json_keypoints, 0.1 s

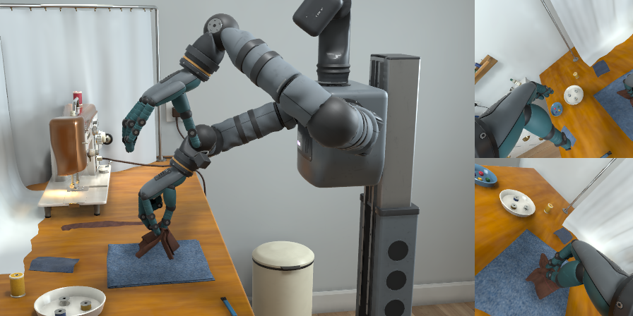R 456 37 83, 0 -1 -100, 100 8 0, 0, tips 16 37 125, 25 50 126, 8 51 125, -10 43 56, -22 42 51. L 450 258 321, 0 0 -100, -100 0 0, 96, tips 15 12 123, 21 -106 124, 4 -106 125, -13 -107 122, -28 -104 102. Camera 500 1366 545, -16 -96 -22, -99 16 0
{"right": {"points": [456.3, 38.3, 203.4, 446.0, 36.5, 83.4, 465.9, 38.0, 83.3], "thumb": [15.6, 37.1, 125.2], "index": [24.5, 50.4, 125.7], "middle": [7.7, 51.2, 125.3], "ring": [-10.0, 43.3, 55.9], "little": [-21.7, 41.6, 51.0]}, "left": {"points": [450.5, 258.4, 441.1, 392.2, 258.3, 321.2, 508.2, 258.3, 320.9], "thumb": [15.1, 12.0, 123.1], "index": [21.1, -105.7, 124.2], "middle": [4.0, -106.2, 125.3], "ring": [-12.5, -106.9, 121.5], "little": [-28.1, -104.4, 102.2]}}

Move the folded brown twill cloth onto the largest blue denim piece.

{"right": {"points": [457.0, 41.5, 196.7, 446.6, 40.7, 76.8, 466.5, 42.4, 76.7], "thumb": [17.6, 62.0, 115.4], "index": [20.5, 38.6, 120.7], "middle": [5.4, 40.7, 119.7], "ring": [-10.2, 43.6, 55.6], "little": [-21.1, 41.3, 51.5]}, "left": {"points": [450.6, 257.1, 441.4, 392.4, 257.2, 321.5, 508.4, 257.1, 321.3]}}
